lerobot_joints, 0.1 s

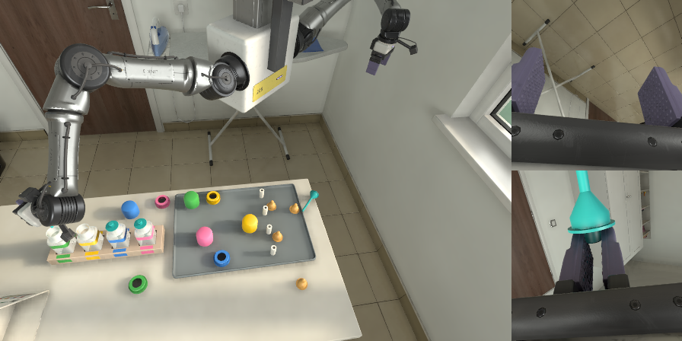R joints 35 122 -91 86 73 -88 -43, -74 -826 282, -87 -25 -42, 27 -96 0, 13. L joints -16 116 26 130 115 -81 47, 355 346 370, 0 0 -100, 0 -100 0, 94. Torso joints 343. Base. Camera 635 -803 940, -38 53 -76, 77 63 5
{"right_j1.pos": 35.0, "right_j2.pos": 121.8, "right_j3.pos": -91.2, "right_j4.pos": 86.3, "right_j5.pos": 73.0, "right_j6.pos": -88.1, "right_j7.pos": -42.9, "right_grip.pos": 14, "left_j1.pos": -15.9, "left_j2.pos": 115.9, "left_j3.pos": 26.5, "left_j4.pos": 129.8, "left_j5.pos": 114.7, "left_j6.pos": -80.6, "left_j7.pos": 47.4, "left_grip.pos": 100, "t1.pos": 342.6, "forward.pos": 0.0, "left.pos": 0.0, "turn_left.pos": 0.0}

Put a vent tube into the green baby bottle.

{"right_j1.pos": 34.2, "right_j2.pos": 119.8, "right_j3.pos": -93.5, "right_j4.pos": 84.9, "right_j5.pos": 70.6, "right_j6.pos": -86.3, "right_j7.pos": -42.1, "right_grip.pos": 8, "left_j1.pos": -15.9, "left_j2.pos": 115.9, "left_j3.pos": 26.4, "left_j4.pos": 129.9, "left_j5.pos": 114.7, "left_j6.pos": -80.6, "left_j7.pos": 47.5, "left_grip.pos": 100, "t1.pos": 342.7, "forward.pos": -0.1, "left.pos": 0.0, "turn_left.pos": 0.0}
